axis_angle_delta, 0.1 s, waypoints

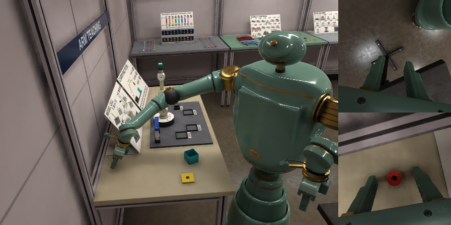R 629 -502 871, 37 -26 -89, -60 -80 -1, 60. L 333 305 1050, -1 0 -100, -98 -21 1, 33. Base. Camera 1003 485 1727, -53 -69 -50, -78 62 -5

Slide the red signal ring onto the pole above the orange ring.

right gripper: 1.8
left position: 0.1 0.0 0.0; rotation: -0.99 -0.01 0.13 0.8; gripper: 3.4
base: 0.0 0.0 0.0
